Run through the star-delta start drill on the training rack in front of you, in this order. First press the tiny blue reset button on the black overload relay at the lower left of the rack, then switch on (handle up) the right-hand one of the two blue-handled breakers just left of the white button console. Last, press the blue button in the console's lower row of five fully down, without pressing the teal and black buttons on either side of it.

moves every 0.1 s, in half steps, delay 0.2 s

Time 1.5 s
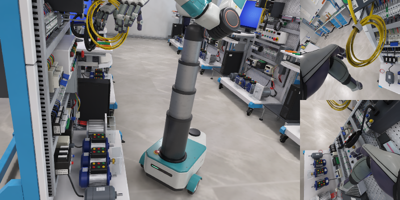C524 R451544563500600500444500417093t515490622i521603619m504605623r487605619l472601598e465484665 L483526459500600500556500583093t515510622i521397619m504395623r487394619l472398598e569517488

hold
Rt507504501i500503499m500501500
Rt534523501i501509496m500510498r500504498
Rt556553489i503523487m500522492r498514493l497504497
Rt550578469i505529479m500531485r497523486l494509493
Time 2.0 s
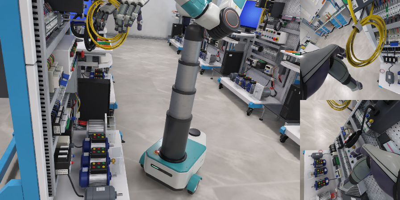C524 R451544563500600500444500417093t520493623i521605618m504606623r487606619l472601598e465484665 L483526459500600500556500583093t515510622i521397619m504395623r487394619l472399598e569517488

Rt514585455i504525478m501534477r496528478l491515487
Rt485564462r497520483l492514485
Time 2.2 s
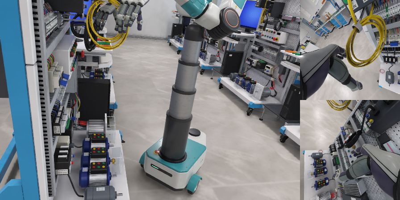C524 R451544563500600500444500417072t572539612i524626607m504627615r486619612l469606596e465484665 L483526459500600500556500583093t515510622i521397619m504395623r487394619l472398598e569517488

Rt480534479i501503497m500508492l495506494
Rt488511494i500497503m500499500r499505495l498502497
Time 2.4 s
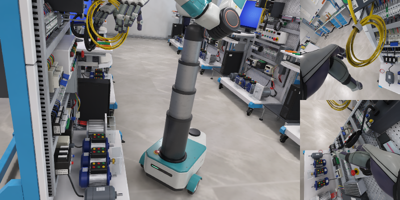C524 R451544563500600500444500417037t571590582i526638595m505647601r483636598l463616586e465484665 L483526459500600500556500583093t515510622i521397619m504395623r487394619l472399598e569517488

Rt494498505i501490510m500477517r500493507l500498502
Rt491489513i503487511m500424521r502450524l502481514
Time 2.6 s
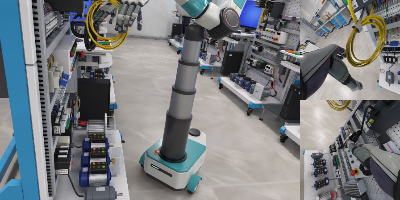C524 R451544563500600500444500417027t561601575i527638595m504648599r483639596l461618584e465484665 L483526459500600500556500583093t515510622i521397619m504395623r487394619l472399598e569517488

Rt484482516i502478516m501397492r507404505l511439516
Rt478480515i501482512m501413461r508404471l517420490
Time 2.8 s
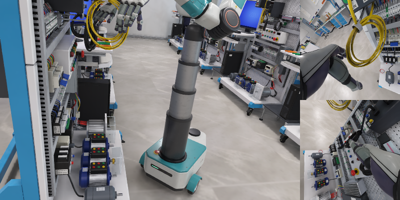C524 R451544563500600500444500417011t555597582i528630603m504618619r483625608l462613589e465484665 L483526459500600500556500583093t515510622i521397619m504395623r487394619l472398598e569517488

Rt483488506m501456458r512441454l516435468
Rt491497499i500494503r505479465l512470465
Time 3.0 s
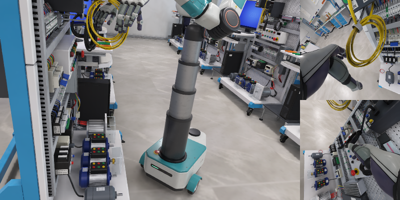C524 R451544563500600500444500417000t542585593i529616613m505543602r487547605l469558601e465484665 L483526459500600500556500583093t515510622i521397619m504395623r487394619l472399598e569517488

Rt497498500m500497491r500495485l506493485
Rt499498502m500498493r500498493l502499493
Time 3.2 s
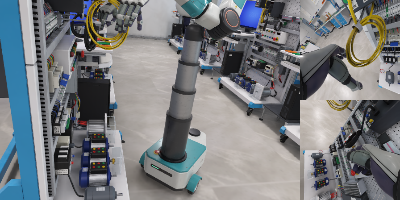C524 R451544563500600500444500417000t534580595i529612615m505531583r492529580l479532577e465484665 L483526459500600500556500583093t515510622i521397619m504395623r487394619l472399598e569517488

R509514500497502503500t500497502l501499497e514522504 L511498496e513496490
R522540499493504506500t500498500l501500498e538556508 L527498488e532492477
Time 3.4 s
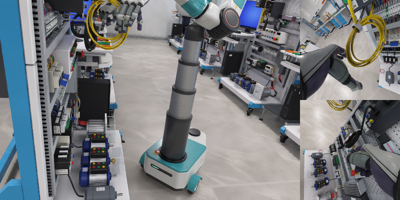C524 R451544563500600500444500417000t533580594i529610616m505530577r492527571l481529568e465484665 L483526459500600500556500583093t515510622i521397619m504395623r487394619l472399598e569517488

R536564494491506511500l501500498e555580505 L544500480e546494475
R544580485487508514500e573600498 L555500474e552500482
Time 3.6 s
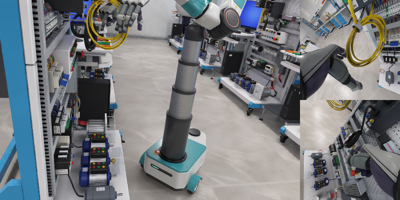C524 R452547563499600498443498418000t533578595i529610616m505529575r492526569l481528566e469490666 L484526458500600500556500583093t515510622i521397619m504395623r487394619l472398598e573516485

R542588470485510515500 L555500474
R535590456485510515500 L552498477
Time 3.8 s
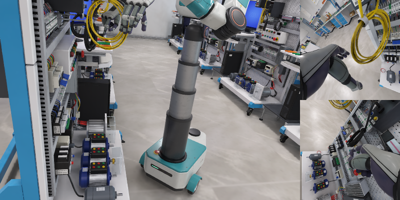C524 R456555562494600495441492420000t533578594i529610616m505529574r492526569l481528565e477500666 L490526455500600500556500583093t515510622i521397619m504395623r487394619l472399598e578516483

R526584442485510515500 L544498480
R517578433485508515500 L534500482
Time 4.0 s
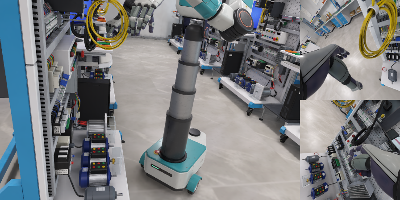C524 R460565558488599489438484423000t533578594i529610616m505529574r492526569l481528564e488514663 L496526453500600500556500583093t515510622i521397619m504395623r487394619l472398598e584517482

R506572424485508515500 L522500490
R496564417485510515500 L508500497
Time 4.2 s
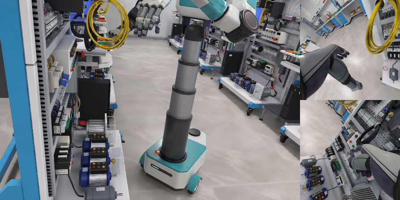C524 R463576548480597483437474427000t533578594i529610616m505529574r492526569l481528564e499525656 L501526450500600500556500583093t515510622i521397619m504395623r487394619l472398598e587517482

R488556414485510515500e568566406
R483552411485510515500e560556400
